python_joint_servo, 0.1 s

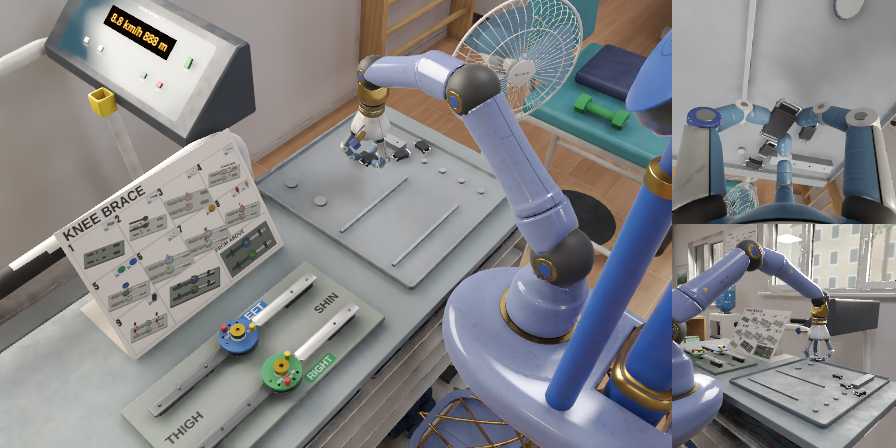R joints 7 43 -10 77 8 61 -3, 600 -127 83, 0 0 -100, 96 -27 0, 29, tips 0 -24 132, 18 11 131, -18 11 132. Torso joints 539. Base. Camera -133 875 1138, 44 -53 -72, -76 -65 1
arm.servo_j([0.122, 0.751, -0.178, 1.344, 0.140, 1.057, -0.050])
arm.gripper.move(0.029)
arm.move_thumb(0.000, -0.024, 0.132)
arm.move_index(0.018, 0.011, 0.131)
arm.move_middle(-0.018, 0.011, 0.132)
torso.move(0.539)
base.move(0.000, 0.000, 0.000)

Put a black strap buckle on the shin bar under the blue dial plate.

arm.servo_j([0.030, 0.701, -0.224, 1.432, 0.169, 1.026, 0.130])
arm.gripper.move(0.014)
arm.move_thumb(0.000, -0.018, 0.129)
arm.move_index(0.018, 0.007, 0.130)
arm.move_middle(-0.017, 0.006, 0.130)
